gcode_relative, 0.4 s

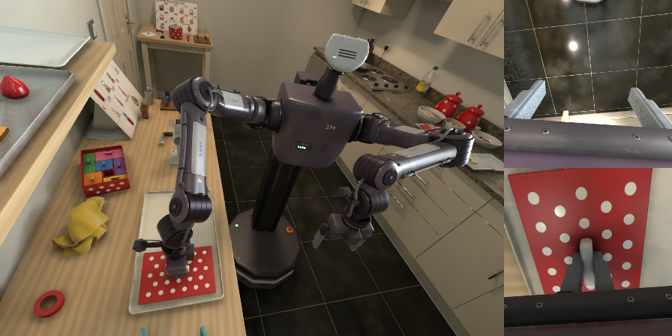R 535 -428 26, 0 0 -100, -98 -19 0, 13. L 488 27 144, 0 0 -100, 0 100 0, 110. Base. Camera 855 -338 739, -74 13 -66, 2 99 17

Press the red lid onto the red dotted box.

T1 G91 G1 X0.2 Y0.7 Z34.0 A0.0 B0.0 C0.0 S0.2
